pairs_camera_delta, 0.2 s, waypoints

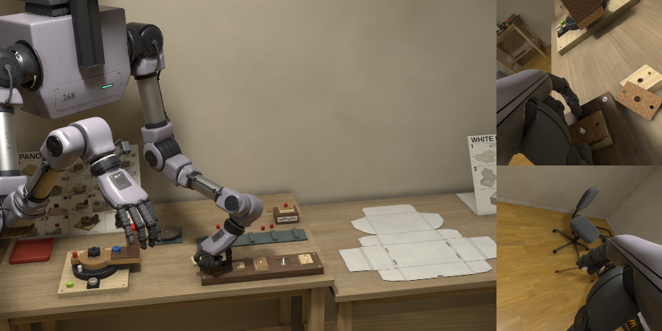R -239 139 1338, 3 92 38, 76 23 -61, 96, tips 15 -12 123, 26 105 124, 5 106 125, -16 106 122, -40 102 103. L -102 309 1886, 2 92 39, 96 -13 26, 21, tips 15 -21 109, 23 -71 110, 5 -44 73, -11 -40 66, -27 -37 59. Base. Camera 1879, -2 -92 -38

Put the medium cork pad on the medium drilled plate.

L: position x=+1 y=-9 z=-3 grip=+3 thumb thumb_x=+0 thumb_y=+3 thumb_z=+0 index index_x=+0 index_y=-3 index_z=+0 middle middle_x=+0 middle_y=+0 middle_z=+0 ring ring_x=+0 ring_y=+0 ring_z=+0 little little_x=+0 little_y=+0 little_z=+0 | base forward=+0 left=+0 turn_left=+0.0
